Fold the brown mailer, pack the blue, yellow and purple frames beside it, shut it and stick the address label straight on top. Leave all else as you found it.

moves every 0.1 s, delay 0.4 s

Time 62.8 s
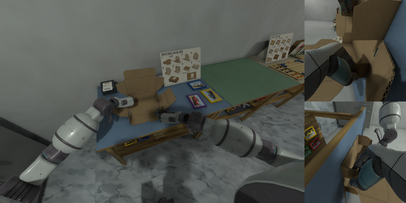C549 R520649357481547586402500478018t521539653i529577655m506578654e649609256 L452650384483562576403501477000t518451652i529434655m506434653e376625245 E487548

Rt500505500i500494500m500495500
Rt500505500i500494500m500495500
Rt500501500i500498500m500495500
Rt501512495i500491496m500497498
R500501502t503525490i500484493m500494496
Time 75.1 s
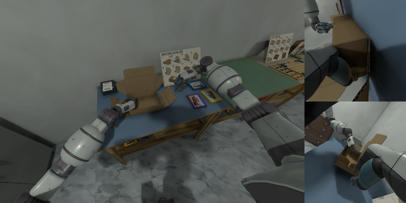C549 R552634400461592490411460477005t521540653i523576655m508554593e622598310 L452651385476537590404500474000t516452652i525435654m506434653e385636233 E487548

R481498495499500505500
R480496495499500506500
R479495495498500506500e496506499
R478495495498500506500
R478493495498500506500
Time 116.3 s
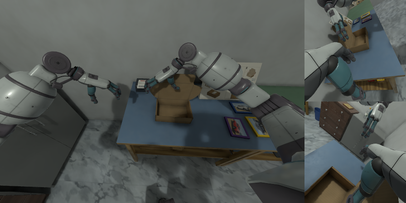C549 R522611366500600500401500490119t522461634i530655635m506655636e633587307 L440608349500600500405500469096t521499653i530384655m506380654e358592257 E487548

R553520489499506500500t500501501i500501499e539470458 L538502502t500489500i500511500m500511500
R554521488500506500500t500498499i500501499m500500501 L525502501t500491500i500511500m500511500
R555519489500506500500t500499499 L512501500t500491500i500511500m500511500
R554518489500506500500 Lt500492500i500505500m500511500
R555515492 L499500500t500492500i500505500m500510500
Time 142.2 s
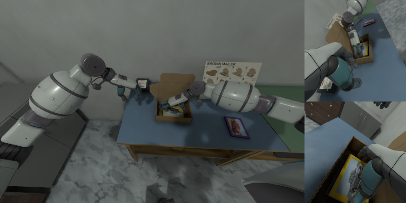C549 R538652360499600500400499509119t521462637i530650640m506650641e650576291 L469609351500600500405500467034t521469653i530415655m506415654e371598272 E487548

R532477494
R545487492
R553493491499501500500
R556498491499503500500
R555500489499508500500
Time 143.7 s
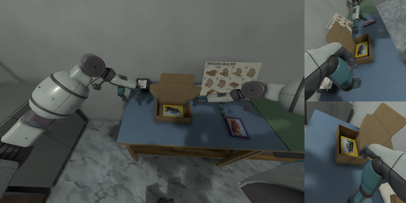C549 R596635347498600500423499564119t521464639i530651639m506652640e672524247 L469609351500600500405500467034t521469653i530415655m506415654e371598272 E487548

R540500487500526500500e502501465
R544500487500528499500e502502464
R545501486500529499500e501504465
R545500486500529499500e501507464
R542500487500527499500
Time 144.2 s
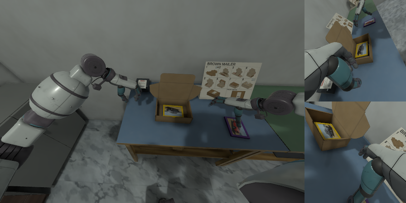C549 R618635340499600501461498592119t521464639i530651639m506652640e672514233 L469610351500600500405500467034t521469653i530415655m506415654e371598272 E487548

R533500491500521499500
R521501494500513499500
R510501498500506499500
hold
hold
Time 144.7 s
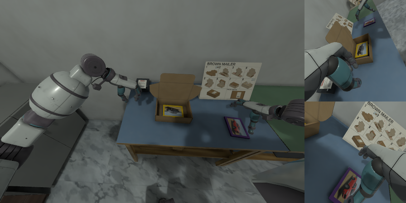C549 R641635333499600501511499599119t521464639i530651639m506652640e672516217 L469609351500600500405500467034t521469653i530415655m506415654e371599272 E487548

hold
hold
R500504500i499499500
R499510500t500504502i499497502m500498501
R499521501t500501501i499500500m500499500
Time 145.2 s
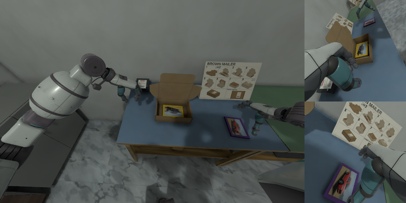C549 R644635332500600501516499599119t521464639i530651639m506652640e672517215 L469609351500600500405500467034t521469653i530415655m506415654e371598272 E487548

R499529501t500503502i500498501m500498500
R499536501t500507504i500495502m500497501
R500536501t500509505i500493504m500497502
R499534500i500495503
R500528500t500494497i500504499m500502500
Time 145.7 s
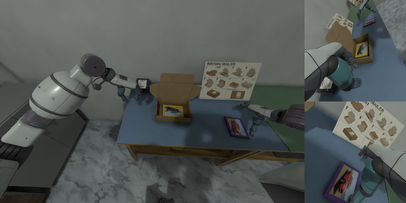C549 R643644332500600501516499599119t521467641i529649640m506650640e673521218 L469609351500600500405500467034t521469653i530415655m506415654e371598272 E487548

R500521499m500503499
R500515500
R500509500t500497498
R500505500
hold
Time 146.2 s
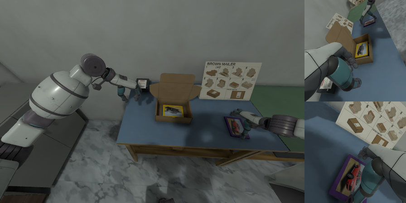C549 R643658333500600501516499599119t521469642i529648641m506649641e674530225 L469609351500600500405500467034t521469653i530415655m506415654e371598272 E487548

hold
hold
Rt500504502i500496503m500497503
Rt500508505i500493506m500493506
Rt500511506i500490507m500490507
Rt500510506i500489507m500487508
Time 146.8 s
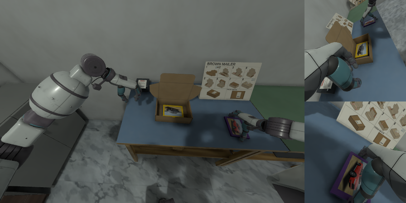C549 R643661333500600501516499599119t521466640i529649641m506650641e675531226 L469609351500600500405500467034t521469653i530415655m506415654e371598272 E487548

Rt500507504i500498501m500486508
R500504499i500492503m500494501
Rt501516505i500485504m500491500
Rt501526508i500477506m501488500
Rt501527508i499479506
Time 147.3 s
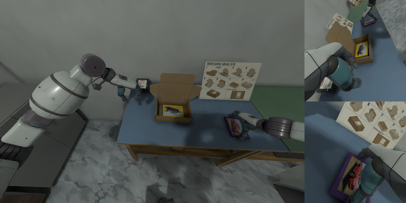C549 R643660333500600503516497599119t521472644i530642647m505646647e675531226 L469609351500600500405500467034t521469653i530415655m506415654e372599272 E487548

Rt502531508i499476507m500488504
hold
hold
hold
hold
hold
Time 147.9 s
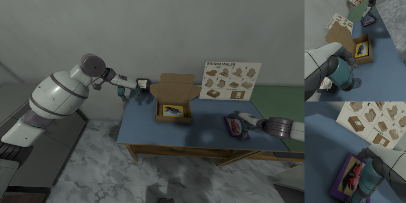C549 R643660333500600503516497599119t521475645i530640648m506641647e675531226 L469609351500600500405500467034t521469653i530415655m506415654e372599272 E487548

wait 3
R500501499
R500494499
R500483500e499491492
R500470500499499500500e498485487
R496461501499497500500
R491459502500494500500
R478466507500486500500i498475507m501492502
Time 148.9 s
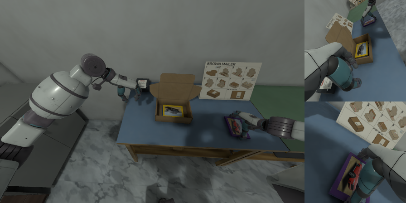C549 R643657332500600502516498599119t522475645i530640648m506640648e674530224 L469609351500600500405500467034t521469653i530415655m506415654e371598272 E487548

R466476512500479500500
R457486515499473501500e498486526
R455492515499472501500e499495528
R456494514500472501500e499501529
R457494513500473501500t499529507e500501528
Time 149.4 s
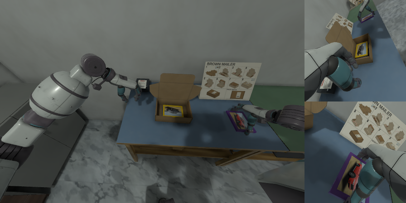C549 R635640335501600502498498600119t523475645i530640648m506640648e673519223 L469609351500600500405500467034t521469653i530415655m506415654e371599272 E487548

R460495512500474501500
R459497513500474501500
R457498514500473501500
R453498515499471501500
R450498516499468501500
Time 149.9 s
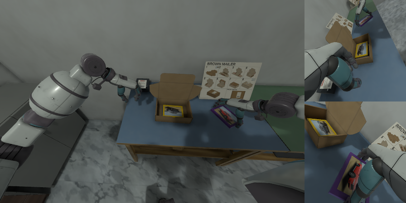C549 R613636342500600501452499588119t522475645i530640648m506640648e672518237 L469609351500600500405500467034t521469653i530415655m506415654e371598272 E487548

R447499517500466501500
R445500518500465500500
R444501517500467500500
R444500516499472500500
R444500514499480500500
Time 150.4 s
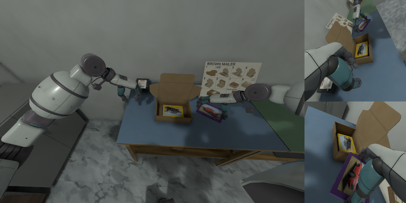C549 R586635350499600501411499546119t522475645i530640648m506640648e672534254 L469609351500600500405500467034t521469653i530415655m506415654e371598272 E487548

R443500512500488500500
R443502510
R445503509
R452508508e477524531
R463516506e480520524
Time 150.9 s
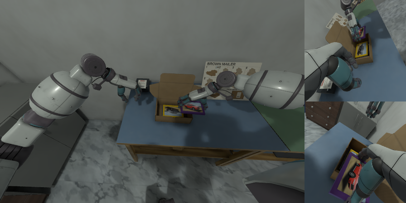C549 R561635356499600500401499510119t522475645i530640648m506640648e663558278 L469609351500600500405500467034t521469653i530415655m506415654e371598272 E487548

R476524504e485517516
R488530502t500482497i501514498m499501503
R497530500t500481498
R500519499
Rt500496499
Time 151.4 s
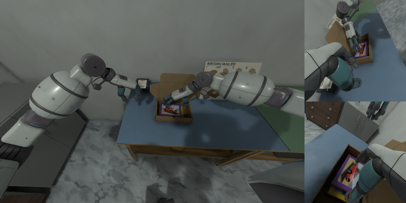C549 R540641360499600500400499509102t522502652i528616654m506632650e652570292 L469609351500600500405500467034t521469653i530415655m506415654e372598272 E487548

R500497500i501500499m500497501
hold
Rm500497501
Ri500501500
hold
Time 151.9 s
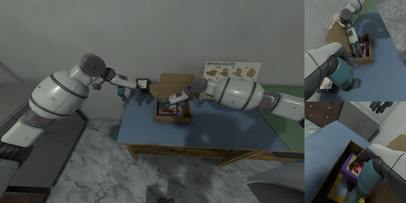C549 R538648361497600500401497510119t522483650i529634652m506636652e651573292 L469609351500600500405500467034t521469653i530415655m506415654e371598272 E487548

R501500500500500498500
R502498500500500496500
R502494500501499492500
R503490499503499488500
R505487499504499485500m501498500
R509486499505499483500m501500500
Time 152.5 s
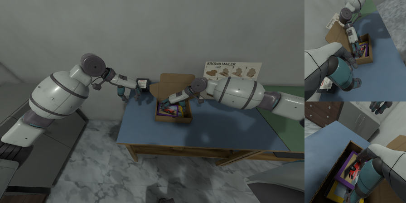C549 R538647361500600501400500510119t521482650i530634651m505635652e651573292 L469609351500600500405500467034t521469653i530415655m506415654e371598272 E487548

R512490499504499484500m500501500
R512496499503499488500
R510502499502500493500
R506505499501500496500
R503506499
